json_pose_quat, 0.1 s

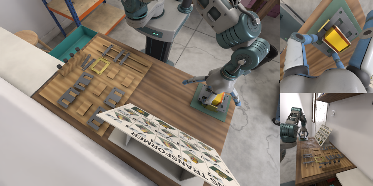R 372 476 62, 0 1 -100, 100 5 1, 72, tips 0 -49 157, 126 0 136, 0 42 157, -113 0 146. Base. Camera 758 335 617, -37 -21 -91, -51 86 1
{"arm": {"position": [0.372, 0.476, 0.062], "rotation": [0.003, -0.690, -0.723, -0.007], "gripper": 0.072, "thumb": [0.000, -0.049, 0.157], "index": [0.126, 0.000, 0.136], "middle": [0.000, 0.042, 0.157], "ring": [-0.113, 0.000, 0.146]}, "base": [0.000, 0.000, 0.000]}

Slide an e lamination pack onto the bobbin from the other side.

{"arm": {"position": [0.372, 0.482, 0.061], "gripper": 0.057, "thumb": [0.000, -0.019, 0.149], "middle": [0.000, -0.003, 0.134], "ring": [-0.113, 0.000, 0.147]}}
